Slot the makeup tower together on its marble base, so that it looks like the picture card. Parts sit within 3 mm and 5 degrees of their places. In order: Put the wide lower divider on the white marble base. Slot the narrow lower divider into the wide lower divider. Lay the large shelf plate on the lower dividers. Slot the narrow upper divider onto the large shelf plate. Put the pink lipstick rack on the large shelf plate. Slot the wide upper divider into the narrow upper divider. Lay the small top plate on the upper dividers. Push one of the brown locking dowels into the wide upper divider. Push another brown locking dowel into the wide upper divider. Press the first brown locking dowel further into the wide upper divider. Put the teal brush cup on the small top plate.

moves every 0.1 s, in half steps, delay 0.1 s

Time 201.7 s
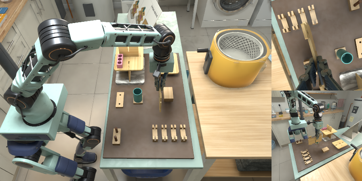C552 R515679407501600499400501502005e439583371

R456456586
R454456589
R452456589
R454456589
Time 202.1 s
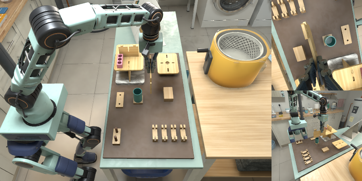C552 R505669426500600499400500503005e434579379

R456456586
R455454590
R456454588502500500500
R458458586
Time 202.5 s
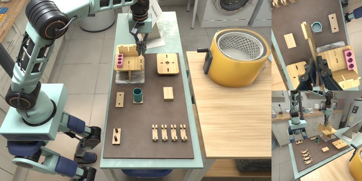C552 R495659446500600499400500502005e431578387

R458458586
R456456588
R455462590
R454480587
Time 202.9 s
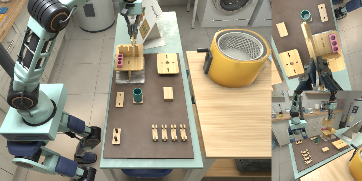C552 R485650465501600499400501503005e431580397

R468526563e510520533
R484564534
R496566511
R496546501
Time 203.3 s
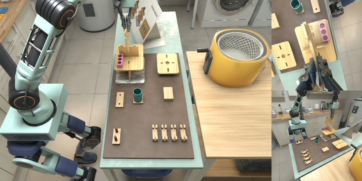C552 R480657476500600499400500503005e433583402

R497524496
hold
hold
hold
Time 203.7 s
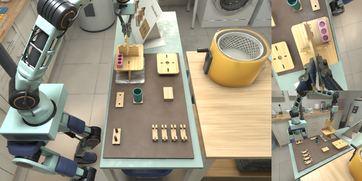C552 R479662476501600500400501503005e433583402

hold
R500504502
R501508504498500502500
R502512502
R502512500
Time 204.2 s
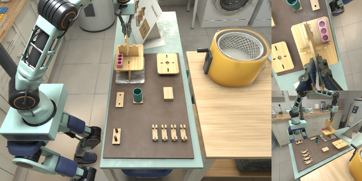C552 R479663477499600499400499503005e434584403

R502510498
hold
hold
R500500500
